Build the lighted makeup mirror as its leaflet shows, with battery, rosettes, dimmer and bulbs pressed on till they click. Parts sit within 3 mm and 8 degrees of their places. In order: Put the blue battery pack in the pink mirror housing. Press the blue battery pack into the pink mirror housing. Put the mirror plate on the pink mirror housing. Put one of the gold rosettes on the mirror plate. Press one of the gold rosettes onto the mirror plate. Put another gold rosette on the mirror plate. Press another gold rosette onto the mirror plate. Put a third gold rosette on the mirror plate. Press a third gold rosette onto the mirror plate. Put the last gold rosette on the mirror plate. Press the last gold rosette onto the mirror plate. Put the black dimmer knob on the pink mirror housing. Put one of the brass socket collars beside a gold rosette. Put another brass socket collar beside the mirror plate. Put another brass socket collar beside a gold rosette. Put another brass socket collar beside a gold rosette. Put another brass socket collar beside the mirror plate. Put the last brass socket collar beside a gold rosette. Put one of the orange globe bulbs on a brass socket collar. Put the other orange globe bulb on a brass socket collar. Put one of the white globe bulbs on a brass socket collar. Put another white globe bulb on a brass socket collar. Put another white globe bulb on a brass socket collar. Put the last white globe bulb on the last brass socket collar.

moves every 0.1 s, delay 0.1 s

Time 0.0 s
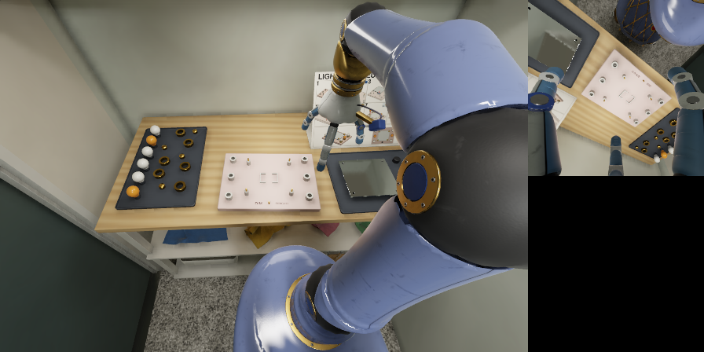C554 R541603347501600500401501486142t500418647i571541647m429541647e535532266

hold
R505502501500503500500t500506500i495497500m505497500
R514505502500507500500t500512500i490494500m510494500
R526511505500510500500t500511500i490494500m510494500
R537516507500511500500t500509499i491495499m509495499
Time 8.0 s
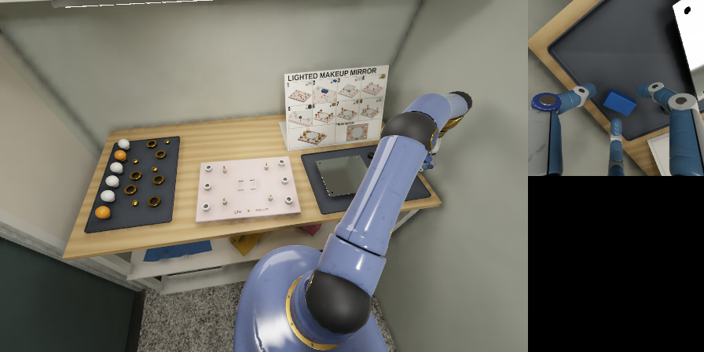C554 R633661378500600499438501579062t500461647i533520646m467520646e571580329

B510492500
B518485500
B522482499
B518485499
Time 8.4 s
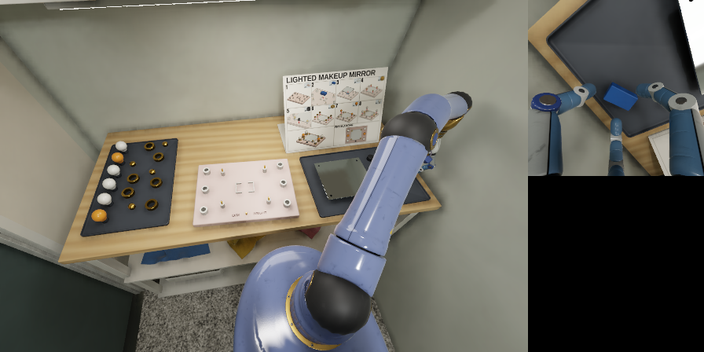C554 R633661378500600499438501579062t500461647i533520646m467520646e572580329

B509493500
hold
hold
hold
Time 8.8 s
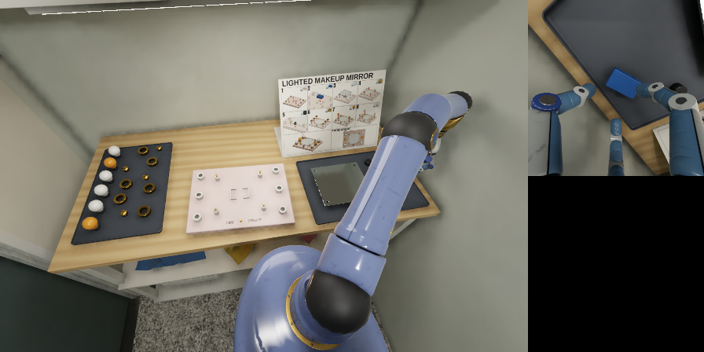C554 R633661378500600499439501579062t500461647i533520646m467520646e572581329

hold
hold
R497503498
R495507497
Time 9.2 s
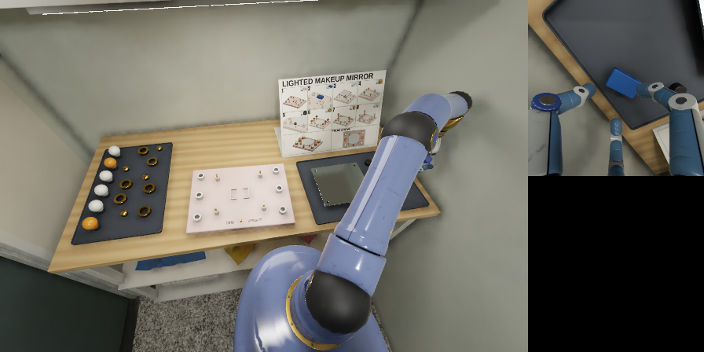C554 R633661378500600499438501579062t500461647i533520646m467520646e572581329

R494508496
R495507496
R496504497
R498501499
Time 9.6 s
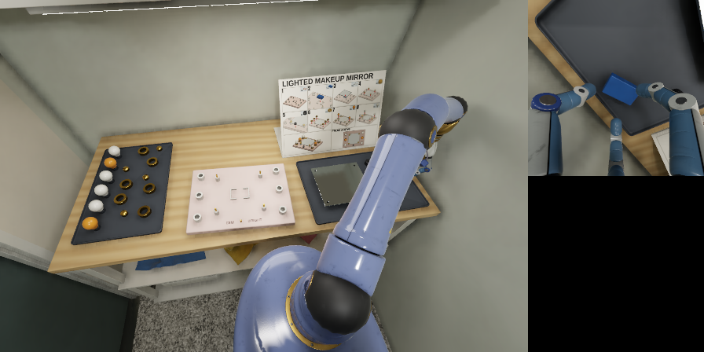C554 R631665376500600499438501579062t500461647i533520646m467520646e570579329

hold
hold
R500509500
R500517500
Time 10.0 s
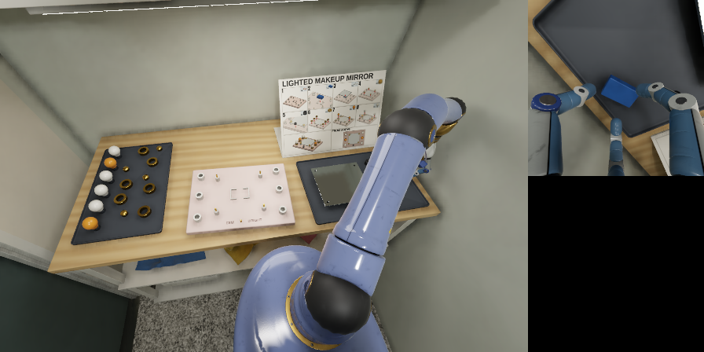C554 R631665376500600499438501579062t500461647i533520646m467520646e569578329

R500520500
R500518500
R500511500
hold
